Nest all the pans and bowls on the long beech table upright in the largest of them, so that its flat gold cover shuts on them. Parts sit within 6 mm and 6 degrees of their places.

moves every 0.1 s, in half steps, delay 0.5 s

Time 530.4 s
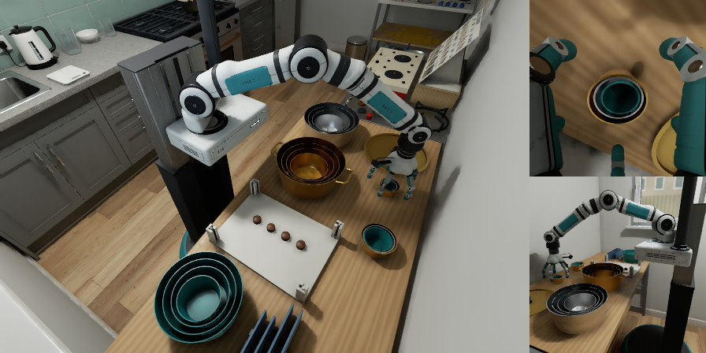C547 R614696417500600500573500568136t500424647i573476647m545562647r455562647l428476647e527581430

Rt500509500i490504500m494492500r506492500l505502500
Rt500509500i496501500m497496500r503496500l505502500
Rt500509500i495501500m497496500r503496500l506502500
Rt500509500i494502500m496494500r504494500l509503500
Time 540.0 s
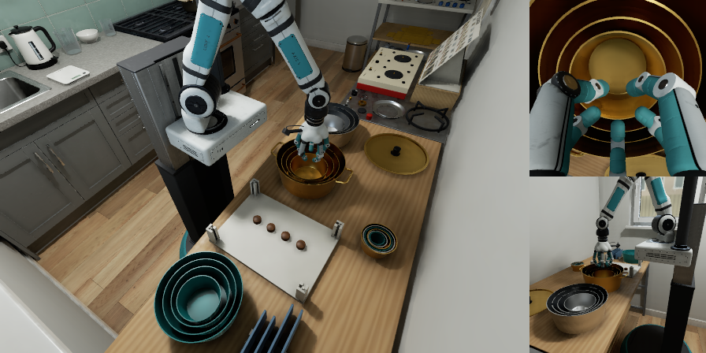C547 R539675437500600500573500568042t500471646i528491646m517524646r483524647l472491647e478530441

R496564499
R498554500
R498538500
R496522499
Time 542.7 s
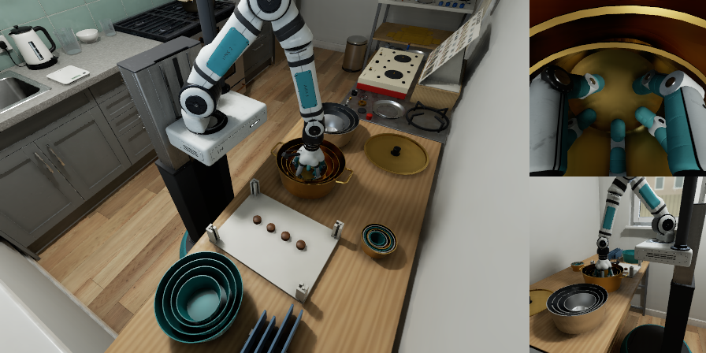C547 R539702437500600501573499568046t500463646i534493646m517524646r485522645l465491646e502545439

hold
hold
hold
hold
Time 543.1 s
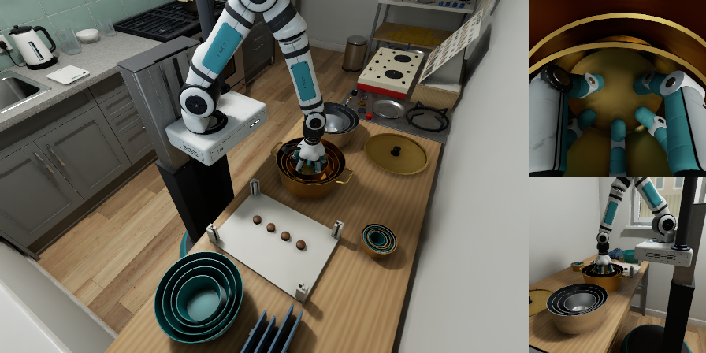C547 R538694437500600500573500568046t500463646i534493646m517524646r485522645l465491646e496540440

R498474500
R498450500
R502424498
R513412496
R543422486
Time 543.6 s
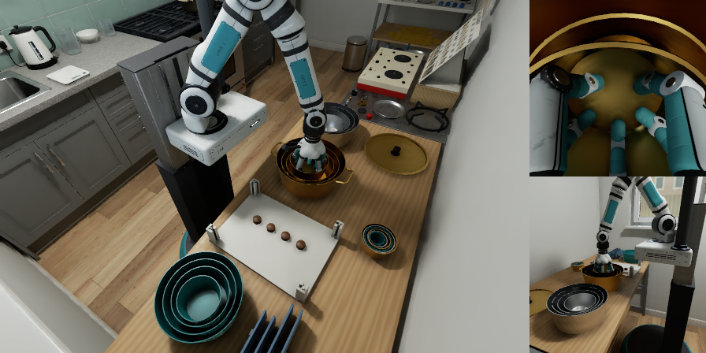C547 R538693437500600500573500568046t500463646i534493646m517524646r485522645l465491646e494539440

R572444479
R593470474
R600490471
R600498469
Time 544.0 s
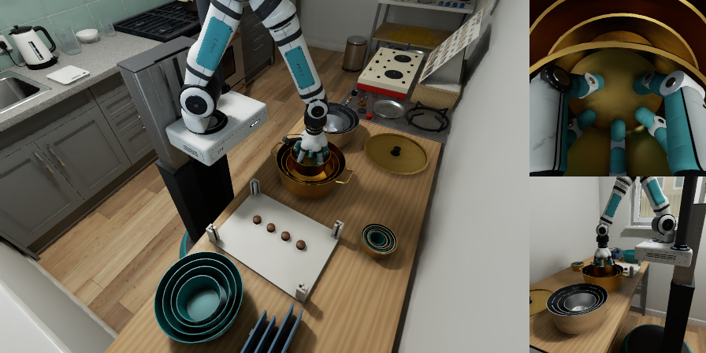C547 R539681437500600500573500568046t500463646i534493646m517524646r485522645l465491646e486534441

R600498469
R600496471
R600498471
R600498471
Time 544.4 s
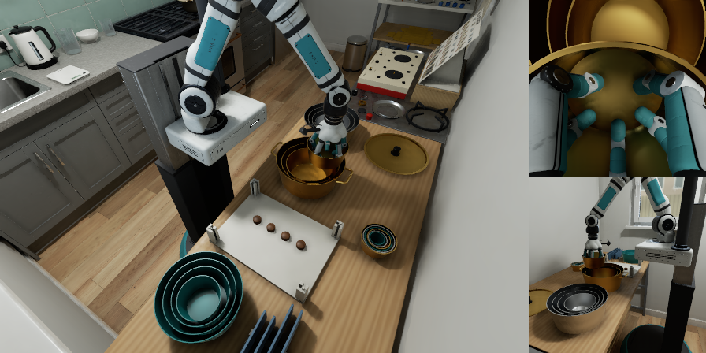C547 R556672433500600500573500568046t500462646i534493646m517524646r485522645l465491646e485533440

R600498471
R600498471
R598504471
R585530475
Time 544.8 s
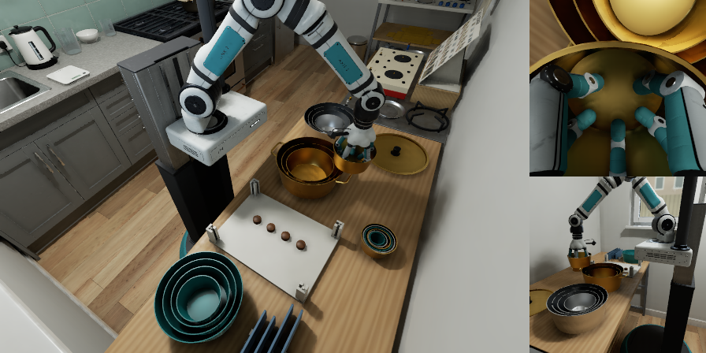C547 R578672427499600500573500568046t500462646i534493646m517524646r485522645l465491646e499542437

R566558480
R538582488
R513594496
R500590500
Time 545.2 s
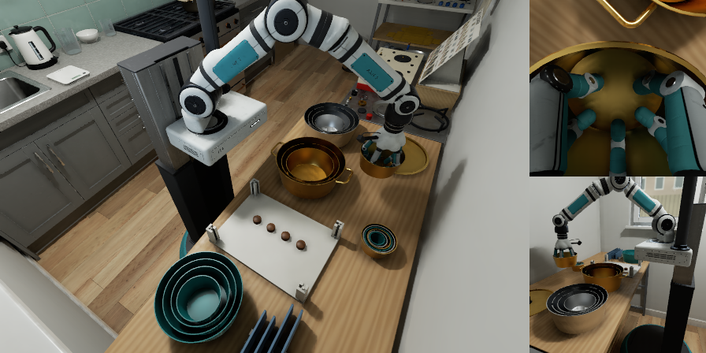C547 R601672421499600500573500568046t500462646i535493646m517524646r485522645l465491646e512555434

R496574501
R496552499
R496534499
R498522500
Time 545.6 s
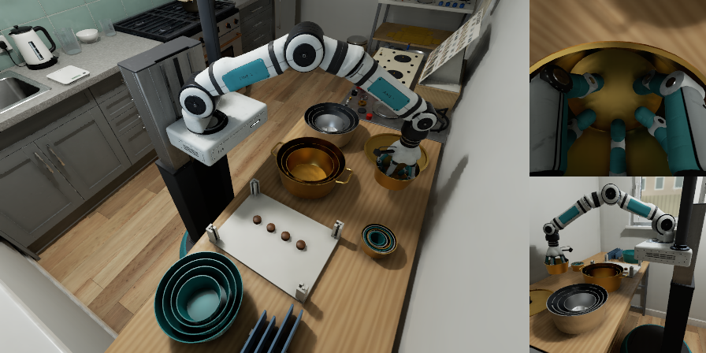C547 R613686417499600500573501568046t500462646i535493646m517524646r485522645l465491646e524573431

R498516502
R496510501
hold
hold
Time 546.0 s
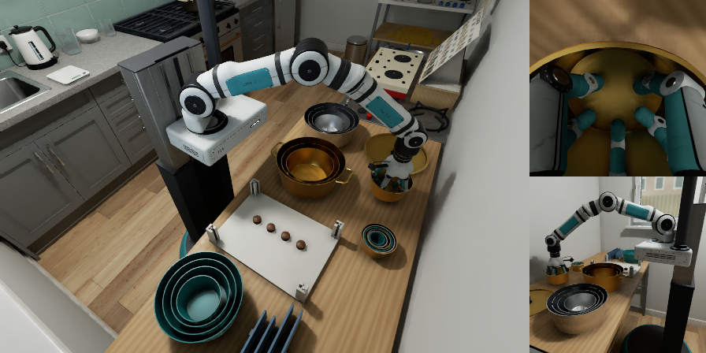C547 R613702417500600500573500568046t500462646i535493646m517524646r485522645l465491646e528583430

Rt500502500i496497500m500498500r499500501l503499500
Rt500506500i494498500l504499500
Rt500509500
R498498500t500509500i495500500r500500501l504500500
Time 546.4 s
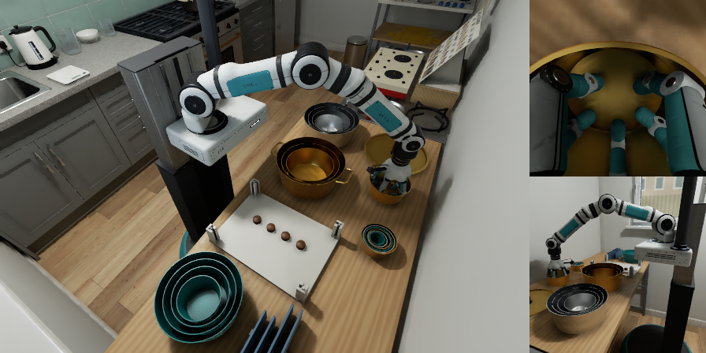C547 R613705417500600500573500568046t500462646i535493646m517524646r485522645l465491646e529586430

Rt500504500i496501500l504501500
Rt500502500
Ri498500500l504501500
R498482500t500504500i496501500m498497500r502497500l504501500
R498454500i496501500m497497500r503496500l504501500
